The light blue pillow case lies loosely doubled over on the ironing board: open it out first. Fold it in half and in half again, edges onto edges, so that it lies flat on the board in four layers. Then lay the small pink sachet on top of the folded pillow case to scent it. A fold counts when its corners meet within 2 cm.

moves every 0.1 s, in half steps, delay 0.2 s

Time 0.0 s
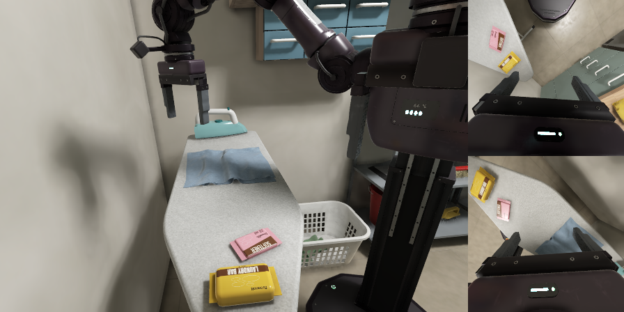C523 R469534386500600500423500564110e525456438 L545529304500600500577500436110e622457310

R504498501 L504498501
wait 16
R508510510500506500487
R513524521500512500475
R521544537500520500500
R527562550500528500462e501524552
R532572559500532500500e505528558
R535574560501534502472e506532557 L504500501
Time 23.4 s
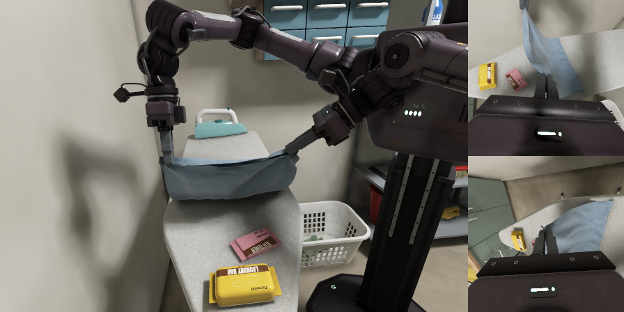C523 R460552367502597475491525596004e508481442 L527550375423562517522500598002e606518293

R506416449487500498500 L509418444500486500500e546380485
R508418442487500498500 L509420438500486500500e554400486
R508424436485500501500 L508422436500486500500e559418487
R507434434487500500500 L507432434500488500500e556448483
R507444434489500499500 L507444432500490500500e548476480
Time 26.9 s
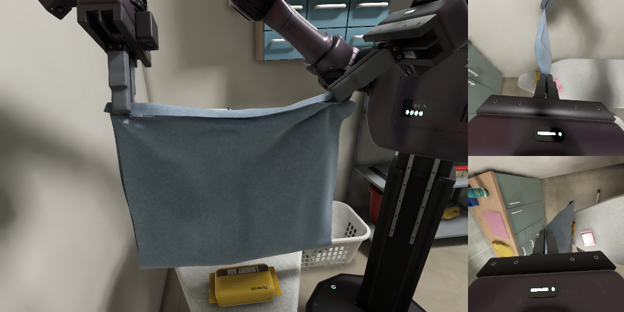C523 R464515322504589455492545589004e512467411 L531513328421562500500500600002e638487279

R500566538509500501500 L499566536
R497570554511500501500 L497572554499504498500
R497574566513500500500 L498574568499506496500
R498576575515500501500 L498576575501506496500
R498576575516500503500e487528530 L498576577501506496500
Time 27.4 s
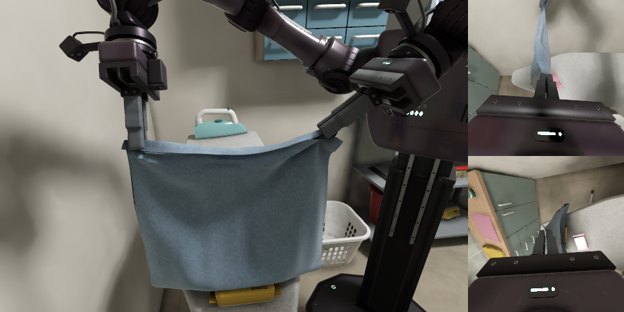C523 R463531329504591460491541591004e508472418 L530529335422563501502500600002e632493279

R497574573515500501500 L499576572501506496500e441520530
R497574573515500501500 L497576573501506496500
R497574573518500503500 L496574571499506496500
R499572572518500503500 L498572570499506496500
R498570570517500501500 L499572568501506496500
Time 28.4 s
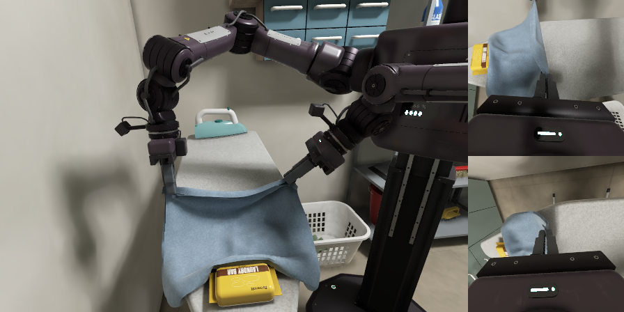C523 R459573368501599488490512599004e504485434 L527571374428569509513500599002e601508298

R498554549511500503500 L500554551501504497500
R500544538 L502542537
R501532527503500501509 L503532527500502500511e492530522
R503520516 L501522516e499530509
R503512509500500500521 L503514508500500500523e500522506
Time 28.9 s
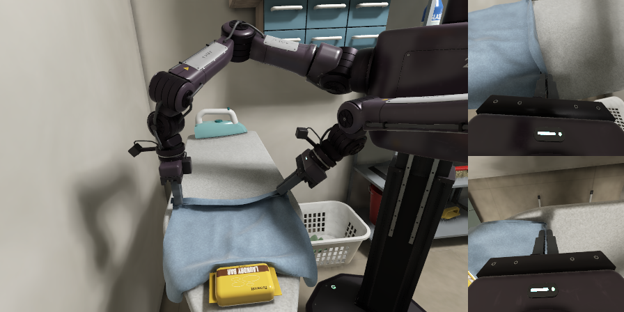C523 R458590383500600500490500600004e502490436 L526588389430571512517500599002e593517309

L503506503e501516504
Le500506500
hold
hold
hold
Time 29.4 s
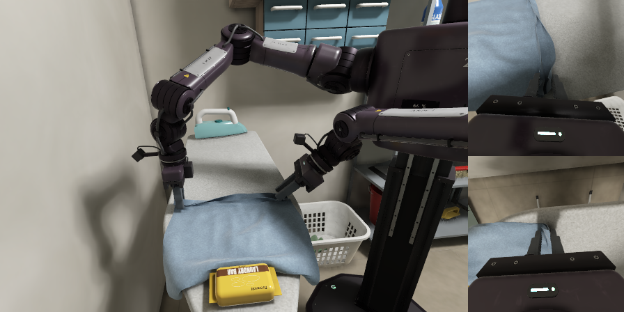C523 R458593385500600500490500600025e502491437 L525591392431571512517500599025e593522311

L503498501
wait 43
R503498501500500500512 L502498499500500500512
hold
hold
L504498501
hold
hold
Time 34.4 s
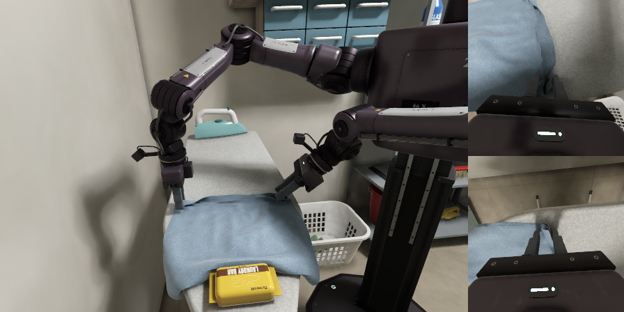C523 R457593385500600500490500600025e502491437 L525591392431571512517500598033e593522311

hold
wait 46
R504496501 L503496501e502508499
R504490499500498500500 L504492499e507520496
R505476496500492500500 L507478496e509520490
R509464495501484502504 L513464494e508508491
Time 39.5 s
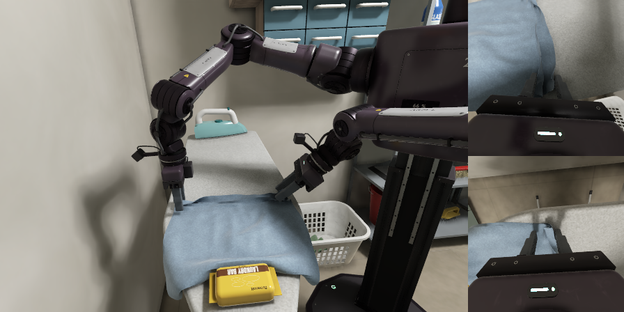C523 R458593385500600500490500600037e502491437 L525591392431571512517500598037e593523311

R515456493501476502500 L515456493e504498488
R518456496500470500508 L516454490
R523468499500466500500 L513464489
R527484504500466500506 L509478490
R529494505500466500500 L508486491499500498500
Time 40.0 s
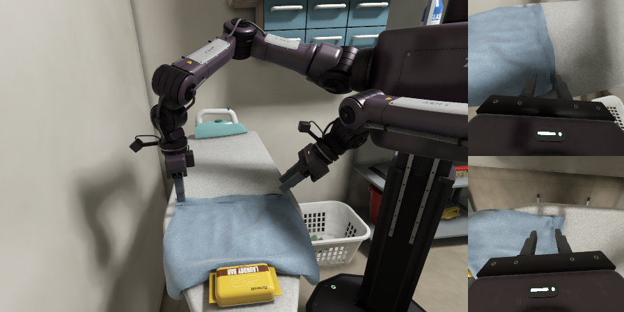C523 R460584384500600500473500596042e504487439 L528582390431571512517500598037e595524308

R531498504500466500504 L508490491499500498503
R531498504500466500500 L509492489
R532498506500466500504e503508514 L509490489
R532498506500466500500 L509490490499500498500
R532498506500464500503 L509492490
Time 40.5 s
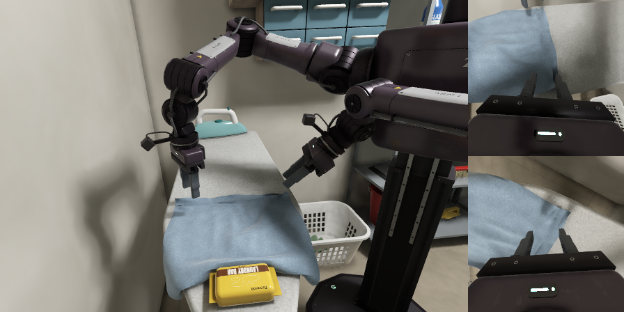C523 R467582385500600500443500582052e506487443 L530578387431572512517500598037e597523305

R532498506500464500500 L509490490
R532500506500466500504 L509490490
R531500504500466500500e506492504 L509490489499500498500
R532498506502466499504e507482502 L507492489
R532498506502466499500e506488504 L508490491
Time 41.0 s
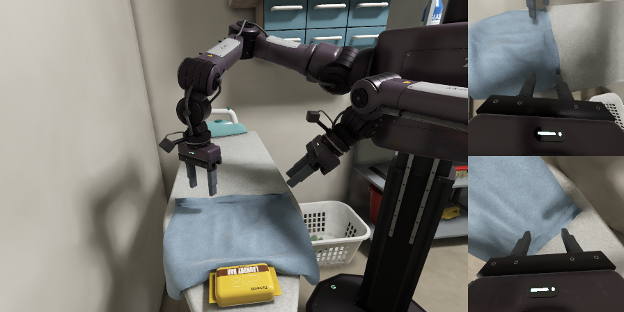C523 R475582386500600500419500559063e507489449 L531576384432572512517500598040e598522303

R530498507500466500503e505498509 L509490490
R530500507500466500500e505500509 L509492490499500498500
R532498506500466500504 L509492490
R532498506500466500500 L507490489
R531498504500466500500 L507490489
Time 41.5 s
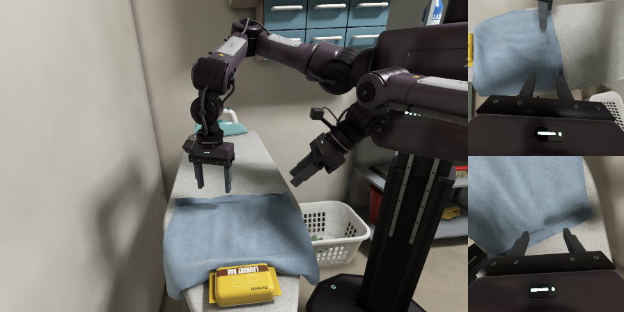C523 R482583388500600500404500529070e509487452 L533574381433573512518500598040e599521301

R529498505500466500500e506490506 L509492490499500498500
R527500506500470500500e508476499 L510492492
R523498505500478500500e508480497 L506492494
R516498505500486500500
R509498501500492500500 L504498499
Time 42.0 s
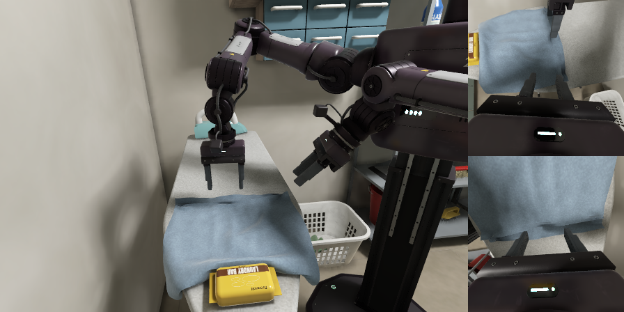C523 R490583389500600500400500498074e512485454 L534572379434574512518500598040e601520299

hold
hold
R504502499500500500513
R506508498500500500524
R508518497
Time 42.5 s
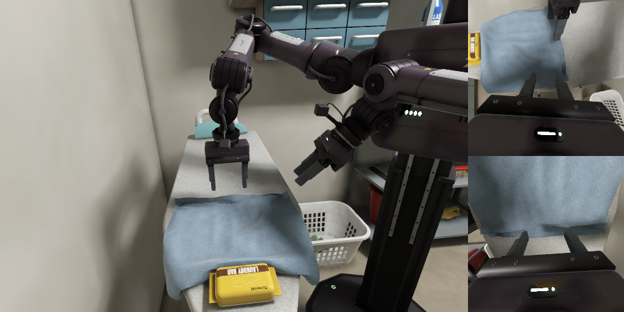C523 R492583389500600500400500491074e512484454 L535571378434574512517500598040e601520299

R511526494500500500532
R512530492
R512528492
R511526494
R507524496
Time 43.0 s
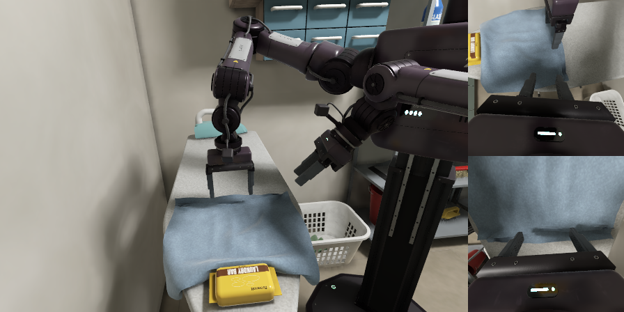C523 R493589388500600500400500490103e510485452 L535571378434574511517500598040e601520299

R506520498
R503514501
R501508504
R501506508
R502502518
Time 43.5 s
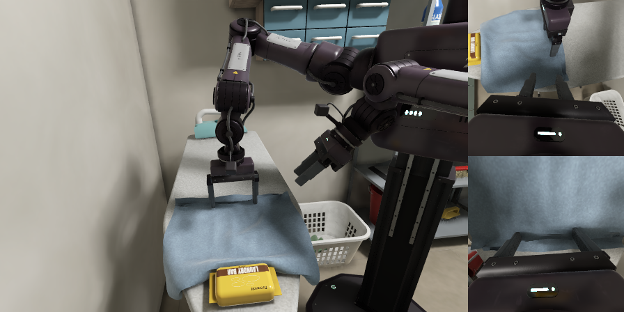C523 R494595387500600500400500490106e508487449 L535571378434574511517500598040e601520299

R499500530
R498500537
R499500540
R500500544 L502498499
R501500548
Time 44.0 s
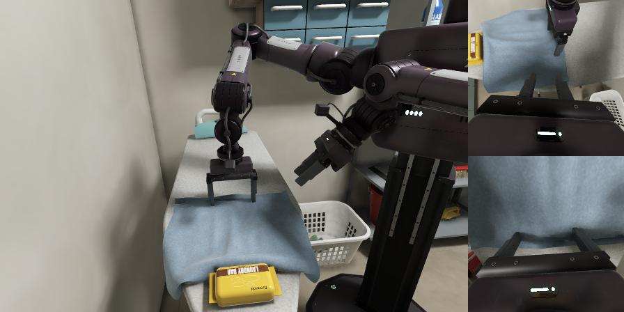C523 R494596392500600500400500490106e510490455 L535571378434574512517500598040e601520299

R500502551
R498502556
R497502560
R497502560
R498500558
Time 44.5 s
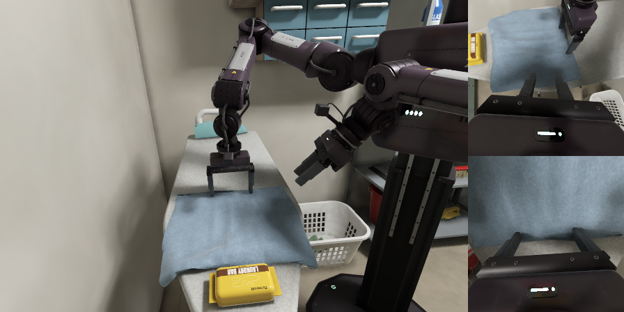C523 R492596404500600500400500490106e516484461 L535571378434574512517500598040e601520299

R499500553
R499500540
R501500527
R501500516
hold
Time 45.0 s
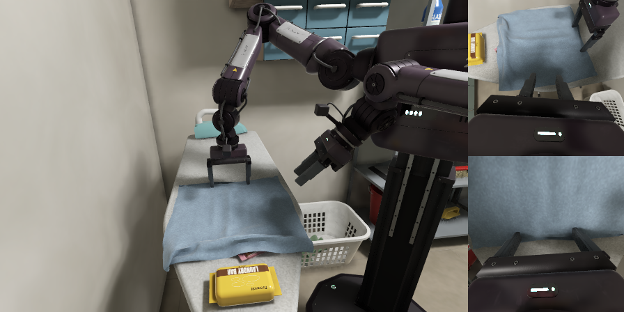C523 R491596417500600500400500490106e523476463 L535571378434574512517500598040e601520299

hold
hold
R502500512
R501500527
R498500549504502501500
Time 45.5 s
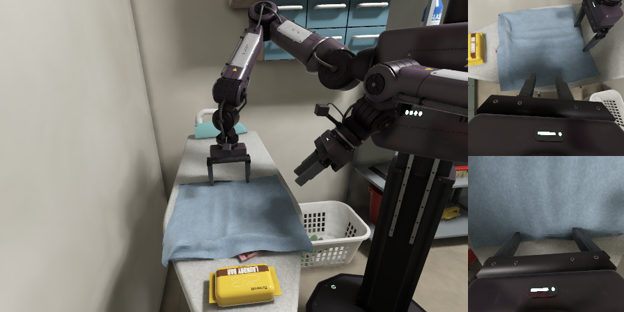C523 R491596419500600500400500490106e524475463 L535571378434574512517500598040e601520298

R496500565
R495500573506500500500
R494500578506500500500
R495500580506500500500
R496500582506500500500
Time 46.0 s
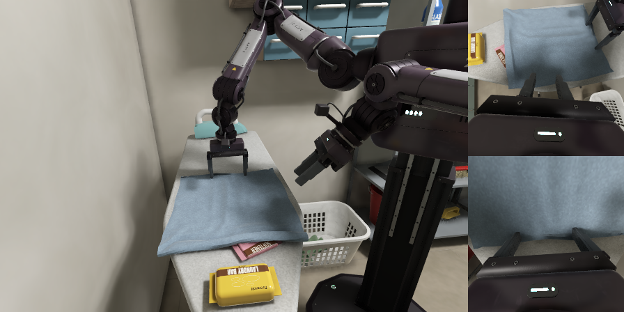C523 R489596434500600504400500491106e528471463 L535571378434574512517500598040e601520299

R496500582507500502500
R495500580507500502500e502490493
R495500580508500499500
R493500580508500499500
R495500580509502501500
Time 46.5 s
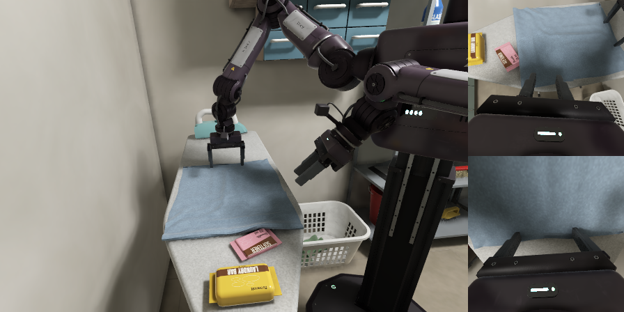C523 R487596455499600509400500490106e532466463 L535571378434574512517500598040e601519298

R496500582511502501500
R496500582513500500500
R495500580511500503500
R495500580511500501500
R495502580513500500500
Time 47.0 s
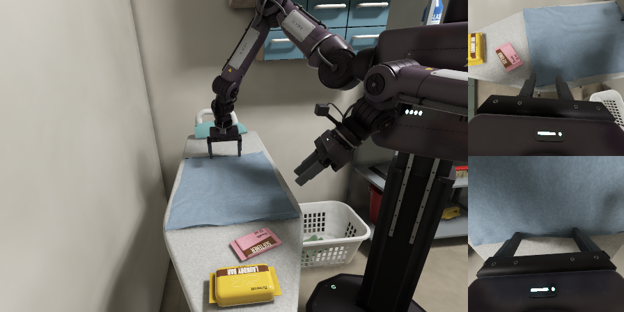C523 R485596477498598517400500490106e532466462 L535571378434574512517500598040e601519298

R495500580511500503500
R498500581511502501500
R495502580511500501500
R495500580513500502500
R498500581513500502500
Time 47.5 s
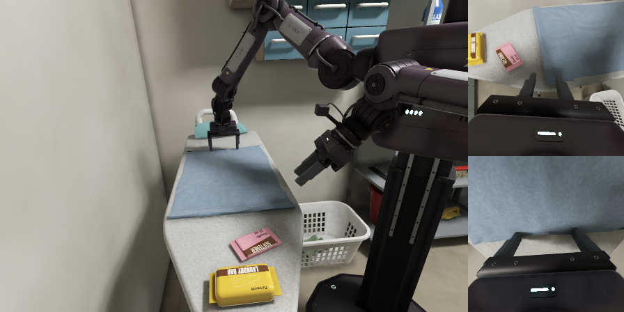C523 R483596498498596527400500491106e530468463 L535571378434574512517500598040e601519298

R494500578511500501500
R495500573509500501500
R495502567507500502500
R498500558504500501500
R498500551
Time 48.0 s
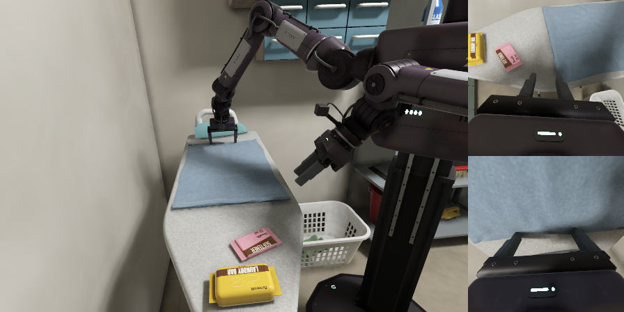C523 R481595519497593536400500491106e527473464 L535571378434574512517500598040e601519298

R499502542
R500500532
R501492521
R501480508
R502460493498500501500
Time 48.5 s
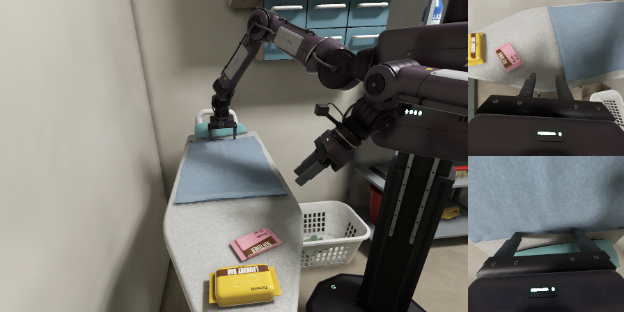C523 R480595530497593537400500490106e525478466 L535571378434574511517500598040e601519298

R504442482496500499500
R507430470489502499500
R507426464485502499500 L504498501
R506440468487500498500
R505462477491500499500
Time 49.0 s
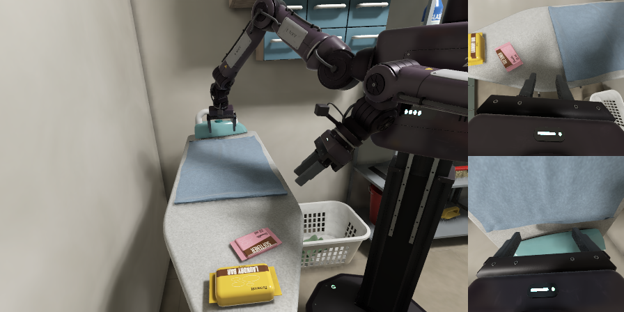C523 R480582526497595532400500491106e529470464 L535571378434574511517500598040e602519298

R503482489494500500500
hold
R503498501
hold
R503498497500500500493
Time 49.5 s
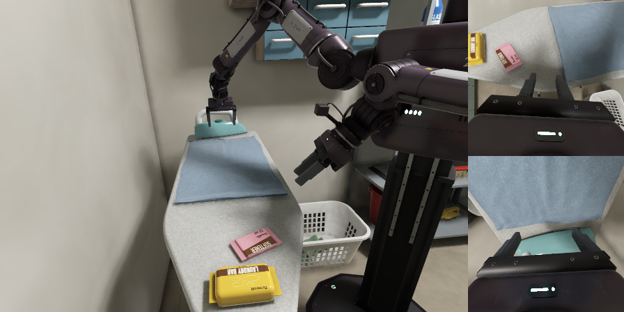C523 R481575522498597526400500491106e534464462 L535571378434574511517500598040e601519298

R501498485501504502500
R497498472499512503486
R493500448497520503500
R488502426497526503479
R486500414495530504500e493494485
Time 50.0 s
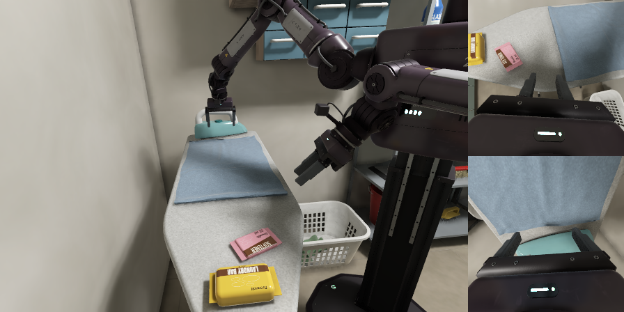C523 R480575518498597525400499497101e534463461 L535571378434574511517500598040e601519298

R484500408493532504494
R483502406492534503500
R484502408494534502493
R484502408495532504500
R484502408493532504493
